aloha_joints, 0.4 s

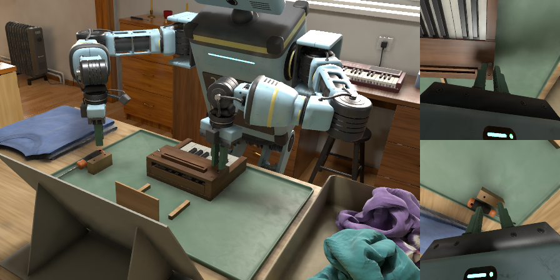R joints 113 44 -89 98 88 -90 -80, 526 -234 109, -1 0 -100, 73 69 -1, 33. L joints 109 36 -85 116 86 -94 -111, 431 130 108, 0 0 -100, 18 98 0, 16. Torso joints 417. Base. Camera 1267 585 649, -77 -45 -44, -53 85 5
[1.901, 0.634, -1.481, 2.022, 1.498, -1.633, -1.937, 0.14, 1.970, 0.771, -1.547, 1.702, 1.544, -1.573, -1.399, 0.30, 0.417, 0.000, 0.000, 0.000]

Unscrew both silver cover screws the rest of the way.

[1.904, 0.634, -1.479, 2.024, 1.500, -1.635, -1.935, 0.14, 2.015, 0.711, -1.550, 1.811, 1.577, -1.596, -0.455, 0.30, 0.416, 0.000, 0.000, 0.000]
